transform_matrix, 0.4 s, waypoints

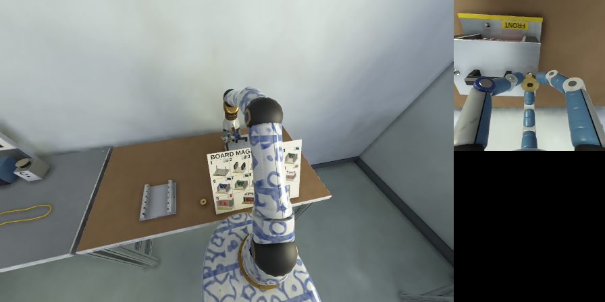R 620 -38 985, 0 1 -100, 53 85 1, 24, tips 0 -18 146, 17 10 146, -19 11 146. Base. Camera 16 132 1595, 64 -16 -75, -24 -97 0
matrix: -0.846 0.533 0.001 0.620 0.533 0.846 0.006 -0.038 0.002 0.006 -1.000 0.985; gripper: 0.024; thumb: 0.000 -0.018 0.146; index: 0.017 0.010 0.146; middle: -0.019 0.011 0.146
base: 0.000 0.000 0.000

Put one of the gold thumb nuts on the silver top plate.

matrix: -0.841 0.541 0.002 0.620 0.541 0.841 0.005 -0.038 0.001 0.006 -1.000 0.981; gripper: 0.009; thumb: 0.000 -0.003 0.139; index: -0.001 0.000 0.136; middle: 0.000 -0.001 0.136
